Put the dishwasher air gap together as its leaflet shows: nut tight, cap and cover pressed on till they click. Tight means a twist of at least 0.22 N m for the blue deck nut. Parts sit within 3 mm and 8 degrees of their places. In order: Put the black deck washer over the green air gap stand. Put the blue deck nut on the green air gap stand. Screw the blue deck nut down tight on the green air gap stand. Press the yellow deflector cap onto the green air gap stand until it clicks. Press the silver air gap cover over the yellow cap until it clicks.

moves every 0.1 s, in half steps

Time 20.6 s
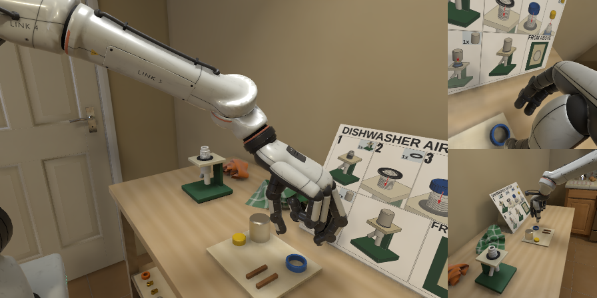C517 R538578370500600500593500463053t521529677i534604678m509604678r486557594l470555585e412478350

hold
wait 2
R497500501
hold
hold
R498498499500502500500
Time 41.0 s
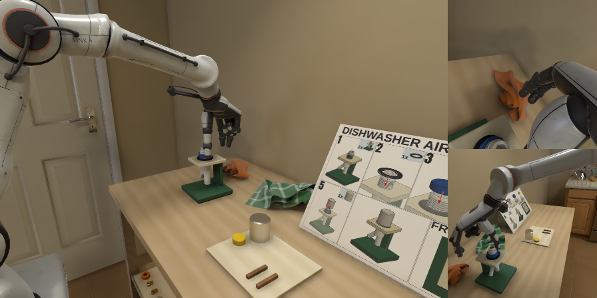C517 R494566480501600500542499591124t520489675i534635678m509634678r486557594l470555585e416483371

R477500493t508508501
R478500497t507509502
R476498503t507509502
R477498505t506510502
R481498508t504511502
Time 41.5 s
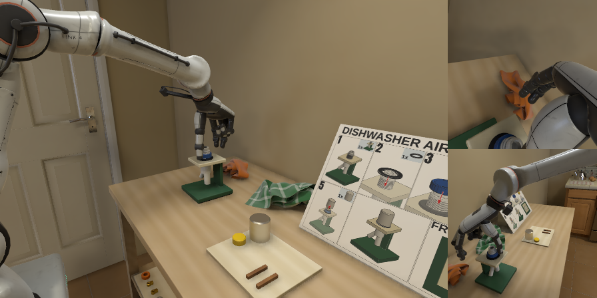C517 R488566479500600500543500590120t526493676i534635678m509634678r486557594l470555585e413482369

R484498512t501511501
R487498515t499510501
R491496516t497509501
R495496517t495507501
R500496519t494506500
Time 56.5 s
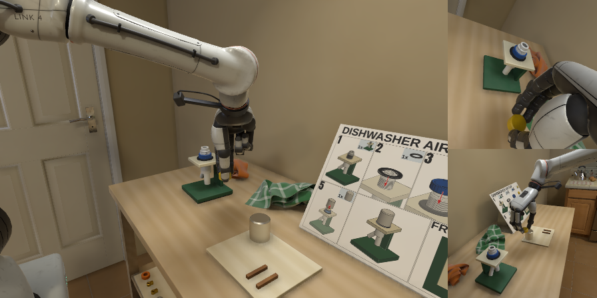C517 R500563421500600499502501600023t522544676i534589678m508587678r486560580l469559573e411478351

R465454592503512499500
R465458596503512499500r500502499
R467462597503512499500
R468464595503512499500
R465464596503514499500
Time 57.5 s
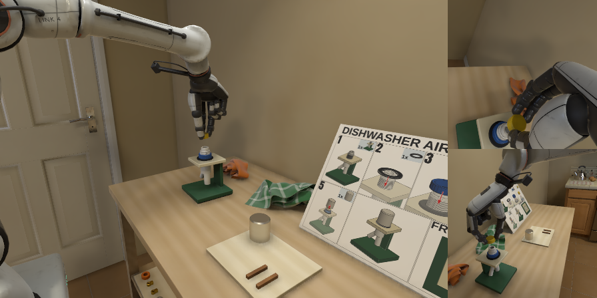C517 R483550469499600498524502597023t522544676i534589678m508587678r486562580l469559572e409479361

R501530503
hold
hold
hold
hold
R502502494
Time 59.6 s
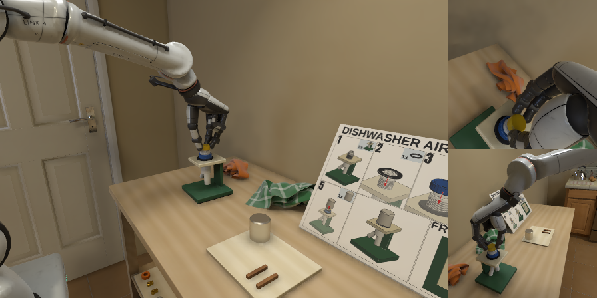C517 R484559468498600501565501576023t522544676i534589678m508587678r486562580l469559572e404478359

R499508497
R499512497500500500500
R499518497
R499522497
hold
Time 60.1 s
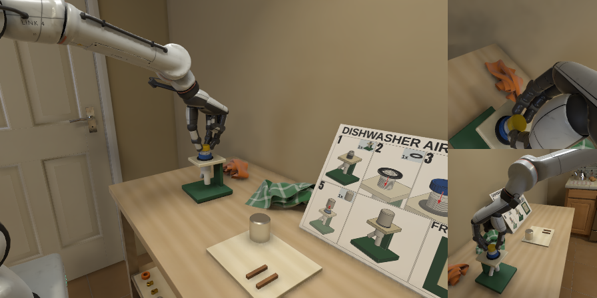C517 R484560468499600501565500576023t521543676i533588678m508587678r486562580l469559572e404478359

R499520496497500501500
R500500500500500500500
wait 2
R501502498
hold
R501498498
hold
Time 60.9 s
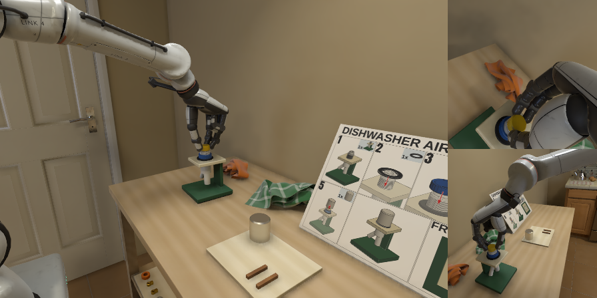C517 R484559468499600501565500576023t521543676i533588678m508587678r486562580l469559572e403478359

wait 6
R501500498500502500500t502524492i498488496m500488495
R501502498500504500500t501508498i499496499m500496498
Rt500499500i500501500m500501500
R501502498t500499500i500502500
Rt500499500i500502500m500502500
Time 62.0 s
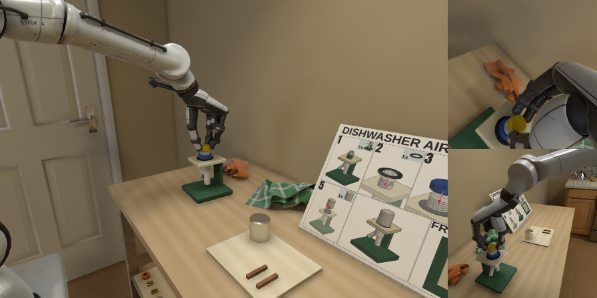C517 R484560469499600501567500574027t521541676i534590678m508588678r486562580l469559572e403478359

R501498498t500499500i500502500m500502500
R502480494t500496500i500505500m500508500r500499502l500499502
R504456489t500489500i500511500m500512500r500500505
R515442467500512500500t500485500i500515500m501516500r500499506l501497507
R526446443500524500500t500487500i500514500m501514500r500495506l501499504
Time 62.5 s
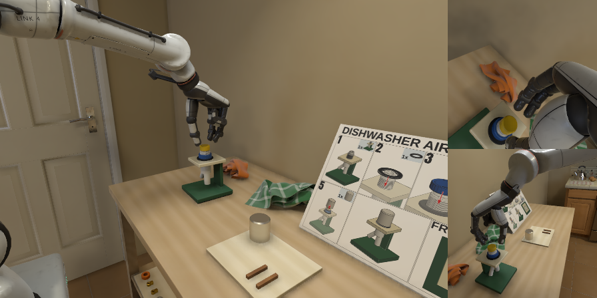C517 R486552465499600501570500572051t521530676i534602678m508602678r486561584l469557576e402477357

R536474427500530500500r500496506l501498507
R543500417498532499500r500498506l501499506
R548520416497532501500r500501505
R548526415498532499500r500500503
R547528412496532499500l500500501
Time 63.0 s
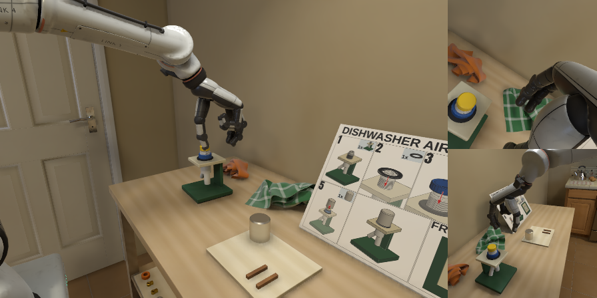C517 R498552444499600502587500548067t521522676i534610678m509610678r486557593l470556584e398476350

R543528411496532499500r500500501
R542532413496532499500
R545534411496530499500
R546532410496530499500
R544530409496532499500
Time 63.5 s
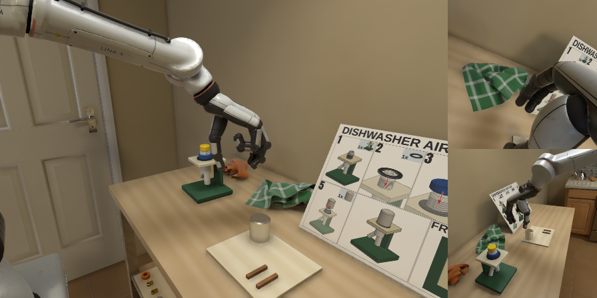C517 R510561420499600501598501521067t521522676i534610678m509610678r486557594l469556585e397476348

R542530415498532499500
R541532418498532499500
R540538427496530499500
R536544440496526499500
R521550460496518499500
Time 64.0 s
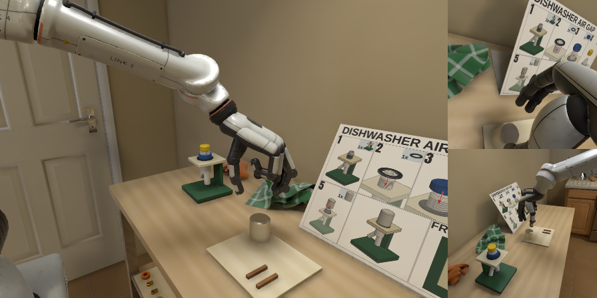C517 R521570399499600501600501492067t521522676i534610678m509610678r486557594l469556585e401476349

R507544483496508499500
R499526496
hold
hold
R497518497
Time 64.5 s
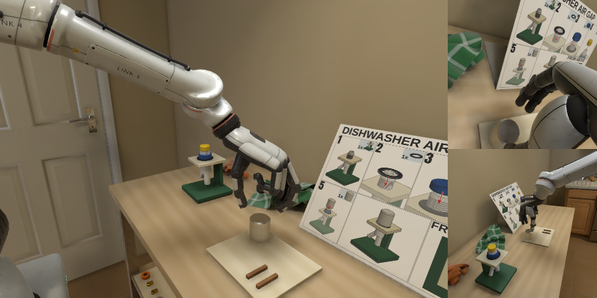C517 R522576397499600500599501489067t521522676i534610678m509610678r486557594l469556585e403476350

R494536494
R494548494
R495546496501500498500
R496538499
R498524499
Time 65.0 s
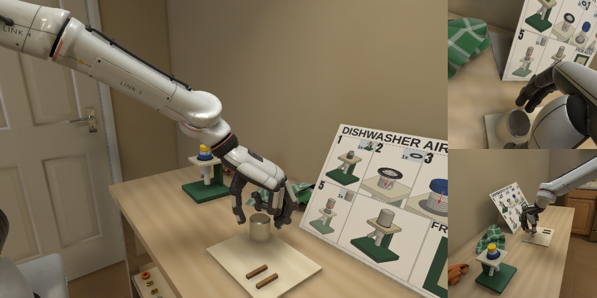C517 R521588397500600500599500489067t521522676i534610678m509610678r486557594l469556585e406477352

R499512497
hold
hold
R498498499
hold
hold
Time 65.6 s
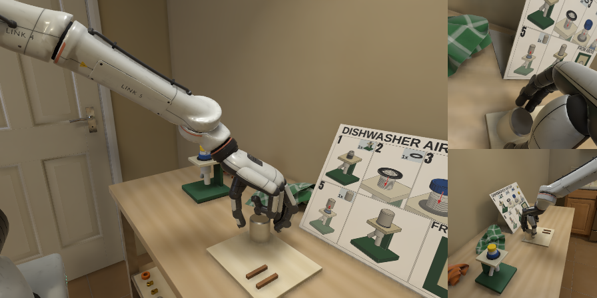C517 R521589396500600500599500489067t521522676i534610678m509610678r486557594l469556585e406477352

R503500499500498500500t500506500i500495500m500494500
R507500498t500511500i500489500m500489500
R507498498500498500500t500512500i500488500m500488500
Rt500510500i500488500m500489500
Rt500504500i500499500m500495500
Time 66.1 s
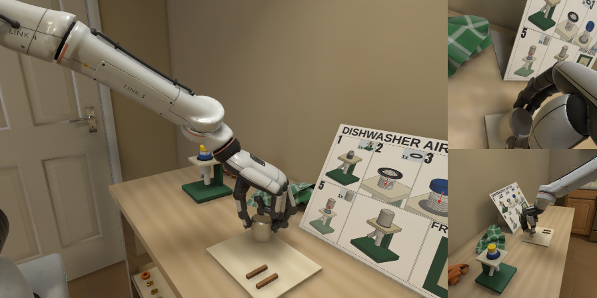C517 R523589396500600500600500490044t521532677i534598679m509597679r486557594l469556585e407477352

Rt501505499i499498499m500498499r500500499
R498498499t502518496i499492498m500493497r500500496l501500497
R498494499t503530491i498485496m500487494l501501496
R493478502t503532491i498484496m500485494r500500496
R487460508500502500500t502533490i498481495m499483494r500500496l501501496
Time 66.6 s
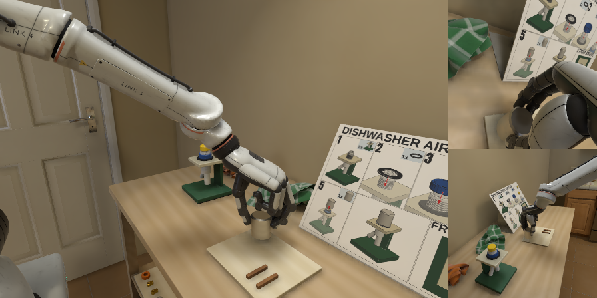C517 R522586397500600500599500490042t522535676i534598678m509597678r486557589l470556581e406477352

R484440522500498500500r500500496
R482428536500490500500r500501496l501501497
R475424551500486500500r500501496l500501497
R468424561499484502500
R461426569499482502500r499501496l500501497
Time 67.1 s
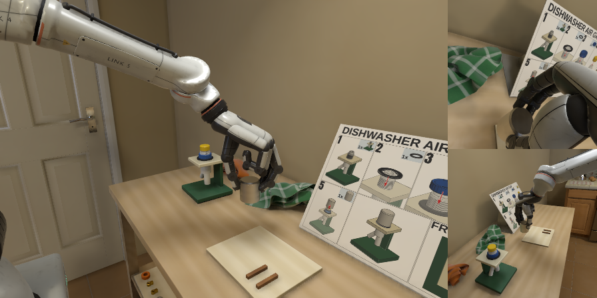C517 R515567410500600499600500500041t521535676i534598678m508597678r486558583l470558575e399476349

R458430573501482503500
R457438581501482503500r499501497l500501497
R458448585502482501500r500502498
R454458590502482501500
R451464589501482503500
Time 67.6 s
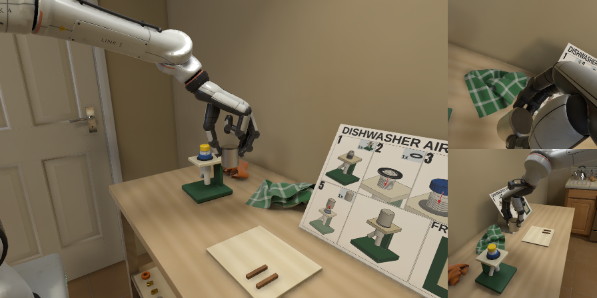C517 R503553433501600499599499517041t521535676i534598678m508597678r486560580l469559572e397476350

R451466589501482503500
R453464590501482503500
R453462588502484501500
R455464589502484501500
R456468587501482503500
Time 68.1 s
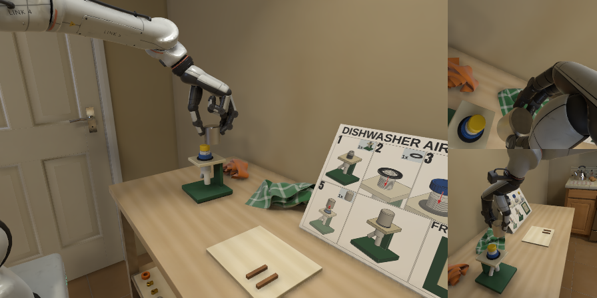C517 R490543458501600499595500532041t521535676i534598678m508597678r486560579l469559572e401477357

R459480582501482503500
R470508555502488501500
R484534524504494501500
R496528505
hold
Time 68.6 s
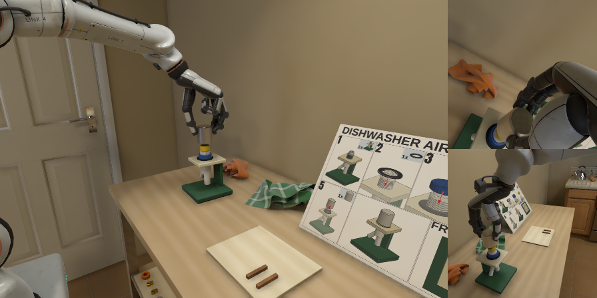C517 R485547469500600499592500539041t521535676i534598678m508597678r486560579l469559572e403478362

hold
R499498496
hold
R497502495
R494506494
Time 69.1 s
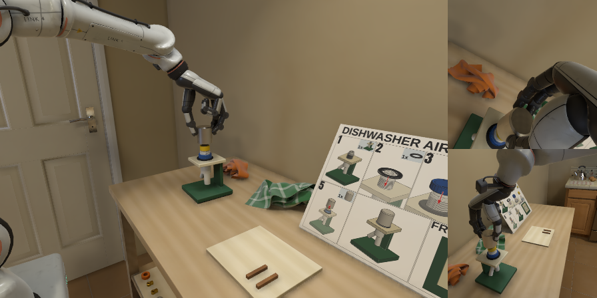C517 R484547469500600500592500539041t521535676i534598678m508597678r486560579l469559572e402478362

R494506494
R497506495
R501508496
R501510498
R499508497
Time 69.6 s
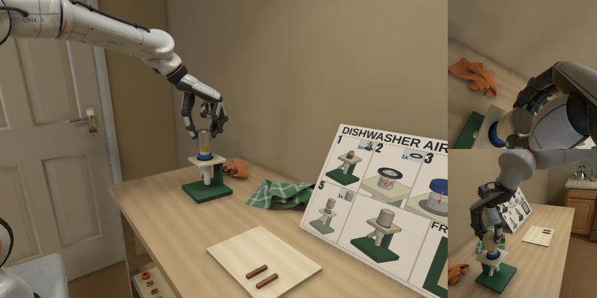C517 R484550468500600500592500539041t521535676i534598678m508597678r486560579l469559572e402478361

R499506497
R499506496
R501508496
R501508498
R499508497
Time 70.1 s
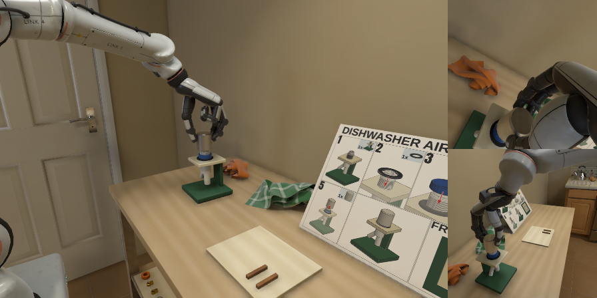C517 R484553468500600500592500539041t521535676i534598678m508597678r486560579l469559572e402478362

R499508497
R499508497
R499508497
R499508497
R501508498500508500500
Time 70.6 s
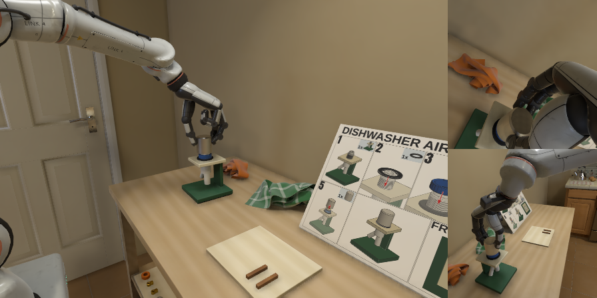C517 R484555468500600500592500538041t521535676i534598678m508597678r486560579l469559572e402478362

R501508496500520500500
R499506497500528500500
R499506497500530500500
R499508497500530500500
R499508497500530500500
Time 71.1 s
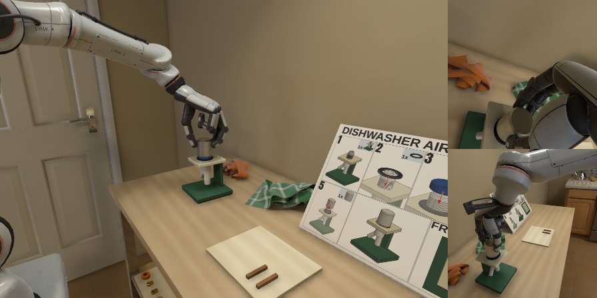C517 R484558468499600501599500513041t521535676i534598678m508597678r486560579l469559572e403479366

R499508497500522500500
R499508497
R499510497
R499510497500500500500
R499512497
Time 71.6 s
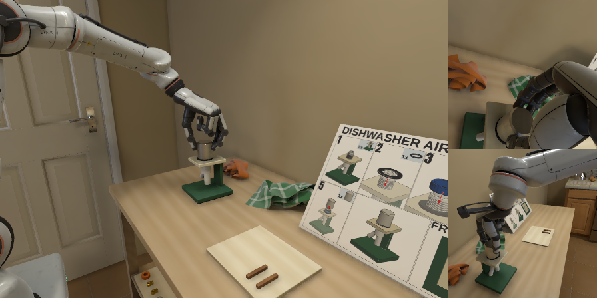C517 R484560468500600501600500505041t521535676i534598678m508597678r486560579l469559572e404480369

R499516497
R499518497
R501498498500500500500
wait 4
Rt503531491i497484496m500484495r499501500
R501500498500498500500t501515497i499492499m500492498r500501500
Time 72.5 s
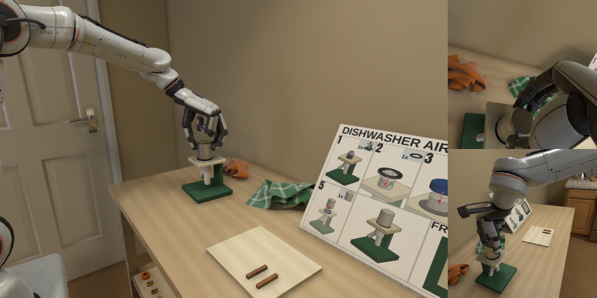C517 R484560468500600501600500505041t521535676i534597678m508597678r486560580l469559572e404480369

R501500498500496500500t500499500i501500500m500499500r500499500
Ri500501500m500501500r500499500
R501500498500498500500t500499500i500502500m500502500
R499500497t500499500i500502500m500503500
R499498497t500498500i500503500m500503500
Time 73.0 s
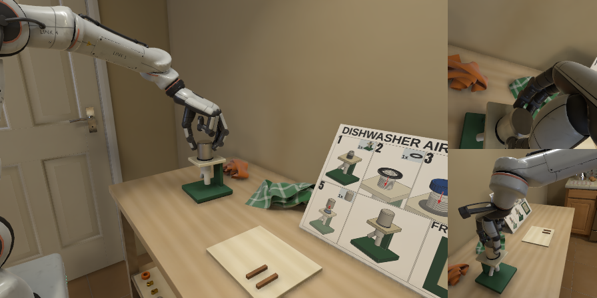C517 R484560468500600501600500507047t521531676i535600678m508599678r486559580l469559572e404480369

R501476496502502501500t500492500i500508500m500509500r500498503l500499502
R499450496502504501500t500488500i499513500m501514500r500498509l501497507
R495428488t500487500i499513500m501514500r500499507l500498505
R488416479r500499504l501498508
R479414468r500500503
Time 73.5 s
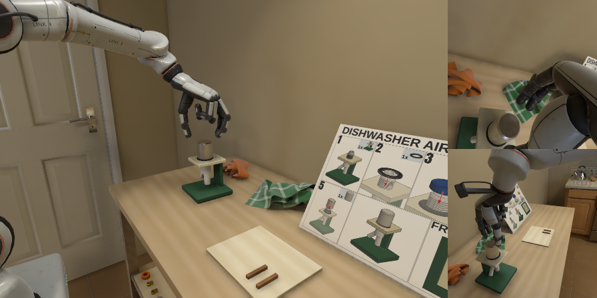C517 R483546466500600502600500505077t521517676i534615678m509616678r486557587l469556579e402479365

R467422460l501499505
R459432449r500500503
R456444442r500500503
R461460446r500500503l500500501
R468474456
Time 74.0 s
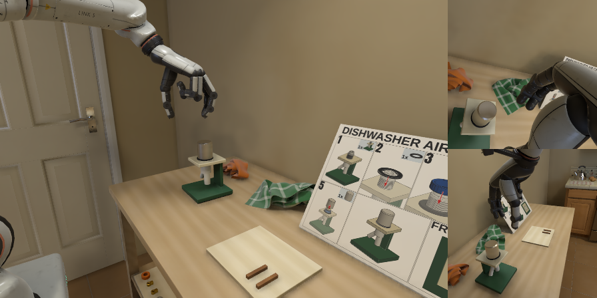C517 R473529453501600503600499505079t521516676i534616678m509617678r486557592l470555584e395476351

R483490476
hold
hold
hold
hold
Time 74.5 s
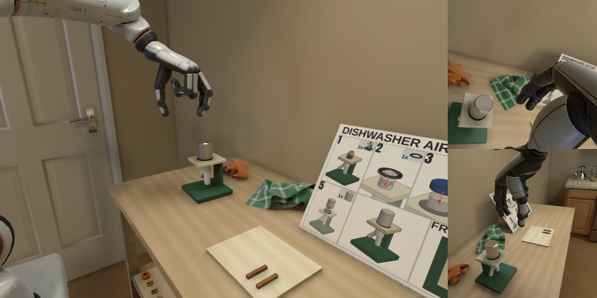C517 R471528451500600502600500506080t521516676i534616678m509617678r486557593l469555585e394476349

hold
hold
hold
hold
hold
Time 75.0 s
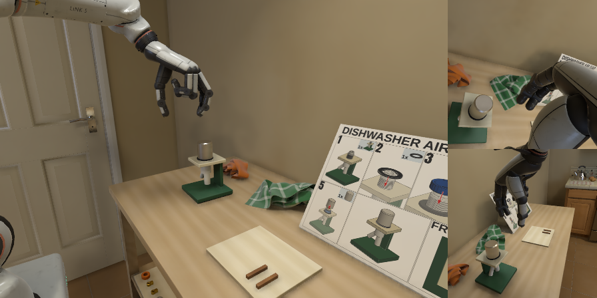C517 R471528451500600502600500506080t521516676i534616678m509617678r486557593l469555585e394476349

hold
hold
hold
hold
hold
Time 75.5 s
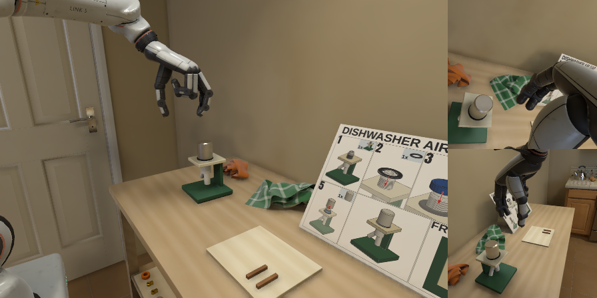C517 R471528451500600502600500506080t521516676i534616678m509617678r486557593l469555585e394476349

done
